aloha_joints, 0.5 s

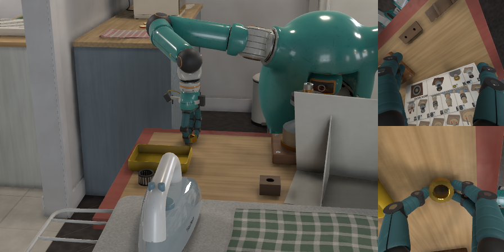R joints -47 87 68 126 95 -80 -136, 301 -470 20, 0 0 -100, -93 36 0, 34, tips 0 -27 145, 12 25 147, -12 24 146. L joints 142 69 -84 101 -62 97 106, 479 151 223, 0 0 -100, 75 67 0, 126, tips 0 75 145, 12 -74 147, -12 -74 147. Torso joints 353. Camera 1777 -532 610, -93 4 -35, 4 100 0
[2.485, 1.202, -1.473, 1.764, -1.090, 1.695, 1.844, 1.00, 0.000, 0.075, 0.145, 0.012, -0.074, 0.147, -0.012, -0.074, 0.147, -0.818, 1.512, 1.183, 2.194, 1.657, -1.400, -2.369, 0.27, 0.000, -0.027, 0.145, 0.012, 0.025, 0.147, -0.012, 0.024, 0.146, 0.353]

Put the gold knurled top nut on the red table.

[2.485, 1.203, -1.473, 1.764, -1.090, 1.695, 1.844, 1.00, 0.000, 0.075, 0.145, 0.012, -0.074, 0.147, -0.012, -0.074, 0.147, -0.818, 1.513, 1.173, 2.194, 1.651, -1.392, -2.368, 0.15, 0.000, 0.000, 0.134, 0.012, 0.001, 0.138, -0.012, 0.002, 0.138, 0.353]
